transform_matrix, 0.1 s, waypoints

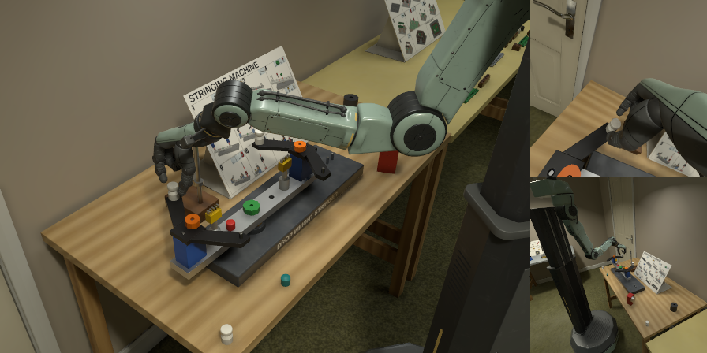R 261 600 208, -6 17 -98, 80 60 5, 24, tips 20 26 149, 20 86 150, 8 52 89, -14 48 79. Base. Camera -672 580 895, 79 -16 -59, -19 -98 1
matrix: -0.602 0.796 -0.064 0.261 0.779 0.603 0.171 0.600 0.175 0.053 -0.983 0.208; gripper: 0.024; thumb: 0.020 0.026 0.149; index: 0.020 0.086 0.150; middle: 0.008 0.052 0.089; ring: -0.014 0.048 0.079
base: 0.000 0.000 0.000

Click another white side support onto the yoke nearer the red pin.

matrix: -0.601 0.796 -0.070 0.253 0.780 0.603 0.168 0.600 0.176 0.046 -0.983 0.228; index: 0.019 0.086 0.150; middle: 0.007 0.053 0.089
base: 0.000 0.000 0.002
